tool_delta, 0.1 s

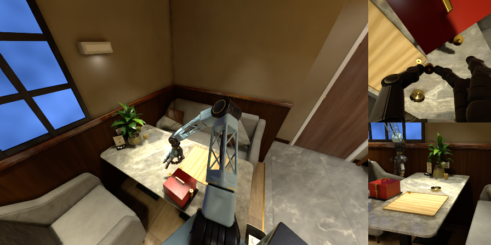R -68 898 728, 0 100 1, -96 0 -26, 21, tips 0 -25 175, 30 95 176, 0 19 178, -30 106 171. Base. Camera 1089, 0 55 84, 100 0 0

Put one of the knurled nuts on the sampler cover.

R520522485499501452485t500508498i500500500m500486495r500502499
